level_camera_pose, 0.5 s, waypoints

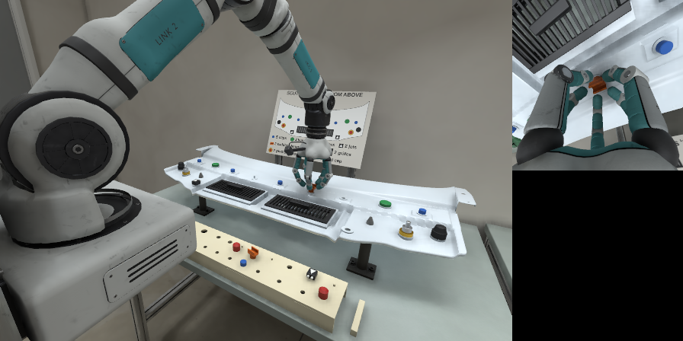R 182 294 734, 0 100 0, 44 0 90, 35, tips 0 -25 146, 24 -8 147, 15 21 146, -15 20 147, -25 -8 146. Base. Camera 485, 0 33 95, 100 -1 0
R546573434500600500544500590035t500500500i500500500m500500500r500500500l500500500 B500500500

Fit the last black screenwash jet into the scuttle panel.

R540567415502600501546498589040t500497500i502499500m501501500r498503500l499500500
